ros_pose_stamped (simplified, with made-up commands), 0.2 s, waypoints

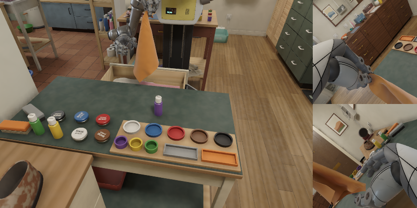R 536 -217 948, 63 77 -9, 77 -64 0, 48, tips 13 19 134, 25 83 135, 6 83 135, -11 84 131. L 637 -94 1152, 8 22 -97, -43 -87 -23, 0, tips 19 -51 133, 28 -57 137, 6 -46 132, -11 -51 131. Base. Camera 1506 62 1376, -77 -11 -63, -15 99 0
right_pose: {position: {x: 0.5363, y: -0.2169, z: 0.9481}, orientation: {x: -0.667, y: -0.315, z: -0.611, w: 0.288}}
right_gripper: {position: 0.0477}
right_thumb: {thumb_x: 0.0134, thumb_y: 0.0191, thumb_z: 0.1342}
right_index: {index_x: 0.0251, index_y: 0.0831, index_z: 0.1353}
right_middle: {middle_x: 0.0062, middle_y: 0.0828, middle_z: 0.1350}
right_ring: {ring_x: -0.0111, ring_y: 0.0838, ring_z: 0.1314}
left_pose: {position: {x: 0.6369, y: -0.0942, z: 1.1523}, orientation: {x: -0.967, y: 0.225, z: -0.012, w: 0.117}}
left_gripper: {position: 0.0000}
left_thumb: {thumb_x: 0.0187, thumb_y: -0.0510, thumb_z: 0.1334}
left_index: {index_x: 0.0275, index_y: -0.0567, index_z: 0.1365}
left_middle: {middle_x: 0.0057, middle_y: -0.0457, middle_z: 0.1324}
left_ring: {ring_x: -0.0111, ring_y: -0.0514, ring_z: 0.1315}
base: {forward: 0.0000, left: 0.0000, turn_left: 0.000}

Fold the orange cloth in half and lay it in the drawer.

right_pose: {position: {x: 0.5358, y: -0.2151, z: 0.9493}, orientation: {x: -0.669, y: -0.311, z: -0.612, w: 0.286}}
right_gripper: {position: 0.0473}
right_thumb: {thumb_x: 0.0132, thumb_y: 0.0191, thumb_z: 0.1342}
right_middle: {middle_x: 0.0061, middle_y: 0.0821, middle_z: 0.1349}
right_ring: {ring_x: -0.0111, ring_y: 0.0839, ring_z: 0.1314}
left_pose: {position: {x: 0.6382, y: -0.0943, z: 1.1526}, orientation: {x: -0.968, y: 0.214, z: -0.005, w: 0.133}}
left_thumb: {thumb_x: 0.0214, thumb_y: -0.0783, thumb_z: 0.1190}
left_index: {index_x: 0.0201, index_y: -0.0360, index_z: 0.1272}
left_middle: {middle_x: 0.0055, middle_y: -0.0424, middle_z: 0.1303}
left_ring: {ring_x: -0.0111, ring_y: -0.0523, ring_z: 0.1315}
base: {forward: 0.0000, left: 0.0001, turn_left: 0.000}
